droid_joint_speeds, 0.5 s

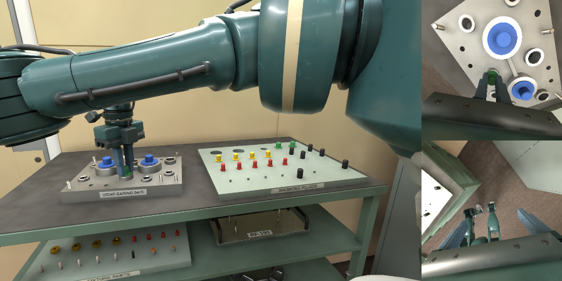R joints 106 53 -81 124 -70 102 -105, 341 -187 249, 0 0 -100, 0 -100 0, 110. L joints 108 129 -107 107 -102 90 -123, 153 606 57, 0 0 -100, 98 -21 0, 16. Torso joints 415. Base. Camera -270 210 292, 90 33 -29, 34 -94 -1

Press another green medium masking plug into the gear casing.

[0.00, 0.00, 0.00, 0.00, 0.00, 0.00, 0.00, 0.00, -0.01, -0.01, 0.01, 0.00, 0.00, 0.01, 0.01, 0.71, 0.000, 0.000, 0.000, 0.000]
